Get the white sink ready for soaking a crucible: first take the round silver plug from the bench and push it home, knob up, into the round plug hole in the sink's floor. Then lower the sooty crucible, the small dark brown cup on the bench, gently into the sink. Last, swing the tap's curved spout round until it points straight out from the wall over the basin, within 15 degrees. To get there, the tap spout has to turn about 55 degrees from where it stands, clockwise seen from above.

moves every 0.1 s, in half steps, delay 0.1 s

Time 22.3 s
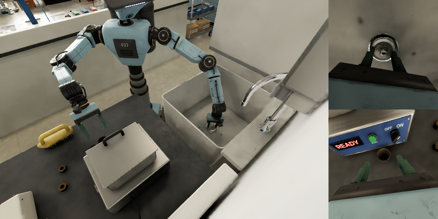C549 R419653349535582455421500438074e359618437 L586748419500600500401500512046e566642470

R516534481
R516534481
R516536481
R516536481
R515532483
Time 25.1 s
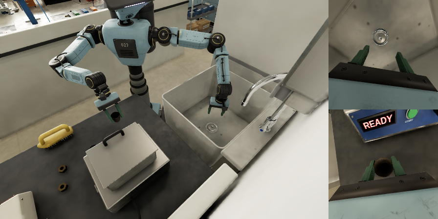C549 R437658374535582454421500439044e355621439 L582705418498600497403499523076e577614485

R537542552 L468398495498510503500
R521544528 L460402493498512503500
R508534509 L450404490498512503500
R502520501 L438412487496512502500
R501508498500500500530 L429420487496512502500
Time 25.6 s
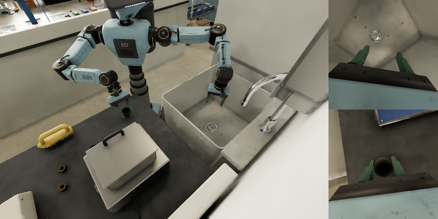C549 R446667386535582455421500438044e357626439 L572677416496600495405498533076e578606491

L420430486496512502500
R500500500 L412440484498514503500
L407450481498514503500
L404460479496512502500
R500500500 L398470480496510502500
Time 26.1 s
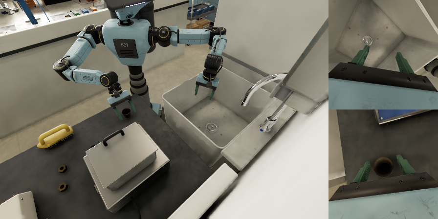C549 R446668386535582455421500438074e357627439 L550658412493599493410497544076e577608486

L394478480496510502500e480538431
L392488479496510502500
R500498500 L392494479498510503500
R493486508 L392498479499510502500e459534419
R485466514 L391500481497510501500
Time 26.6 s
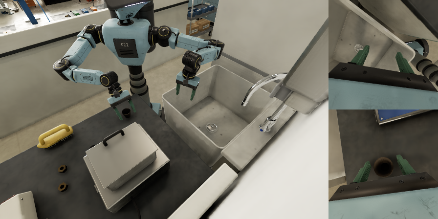C549 R446667386535582455421500438074e357627439 L521653406491599490415497552076e571619468

R473442519 L391500481497510501500
R463424516 L391500481496510502500
R451420492 L390498478496510502500
R438426467 L390498478496510502500e433498429
R431444444 L390500478497510501500
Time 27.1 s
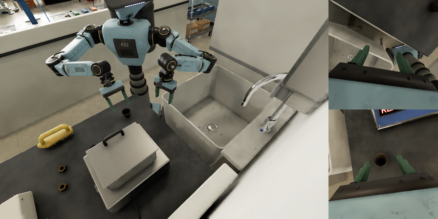C549 R437652388535582455421500438074e349619441 L492653401489599488420498560076e555627446

R428462433 L389500480497510501500
R430474422 L388500479496510502500
R428484417 L391500476495508501500
R431488416 L400500477495508501500
R433488417 L408498479496508502500
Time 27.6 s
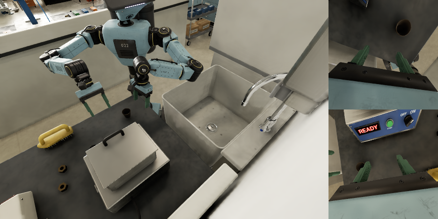C549 R418641370536582455421500438074e344614442 L462653394487598487426499567076e533626429

R438486420 L433498484497506501500e445490479
R441486426 L459500490497504501500
R456488444 L480500495
R470494464 L490500497
R485496482
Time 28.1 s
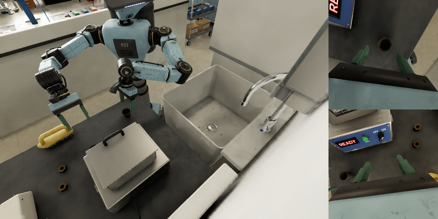C549 R402638350536582455422501438074e351611440 L446652391486598485429501570076e519625424

hold
hold
hold
hold
L497514498500502500500
